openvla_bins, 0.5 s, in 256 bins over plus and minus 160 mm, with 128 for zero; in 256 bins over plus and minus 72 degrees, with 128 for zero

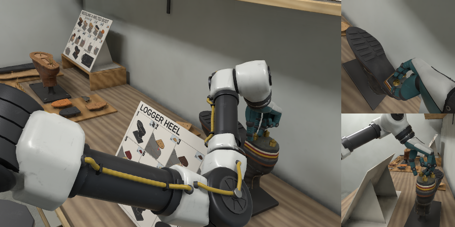R 231 57 858, -4 89 45, 63 -33 71, 27, tips 15 25 125, 24 68 126, 7 68 126, -10 40 66, -22 40 59. Base. Camera 658, 4 -90 -44

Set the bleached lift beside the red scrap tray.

129 128 128 128 129 128 49 128 134 128 128 123 128 128 122 128 128 128 128 128 128 128 128 128 128
